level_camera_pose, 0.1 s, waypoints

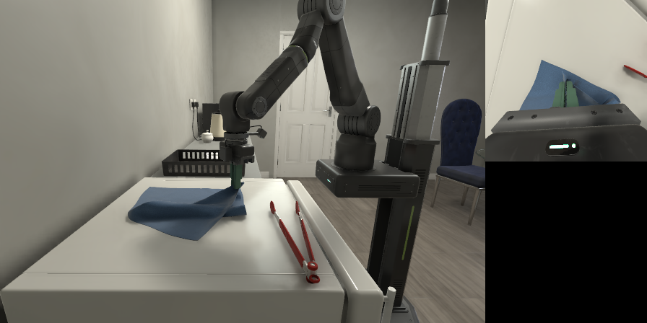R -17 233 660, 0 100 0, 59 0 -81, 3. Camera 1124, 0 24 97, 100 -1 0
R496558415500600500559500419003

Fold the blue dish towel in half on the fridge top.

R496562420500600500560500420005
